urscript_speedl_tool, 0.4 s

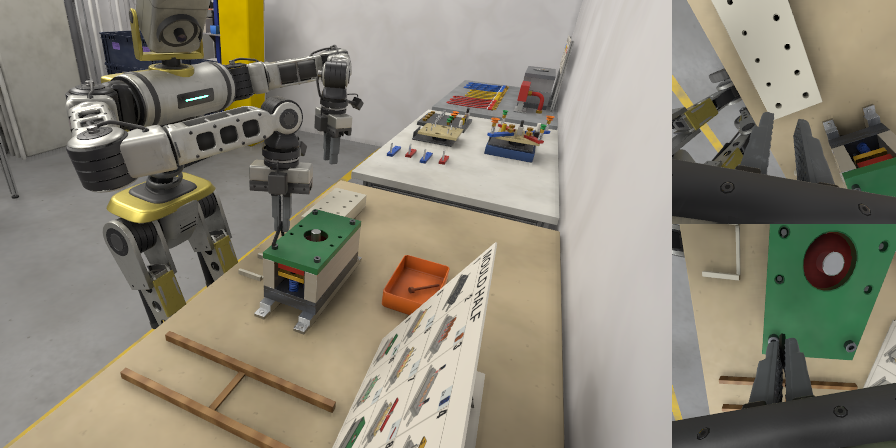R -79 405 739, 2 100 -8, 100 -3 -8, 5. L 10 385 1083, 0 100 0, 50 0 -87, 22. Base. Camera 1436, 3 47 88, 100 -6 0

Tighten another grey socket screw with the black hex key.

speedl(in_tool([0.149, 0.139, -0.010, -0.28, -0.09, 0.82]), a=5) # right
rq_move(255) # right
speedl(in_tool([0.000, 0.000, 0.000, 0.00, 0.00, 0.00]), a=5) # left
rq_move(205) # left
set_base([0.000, 0.000, 0.000])
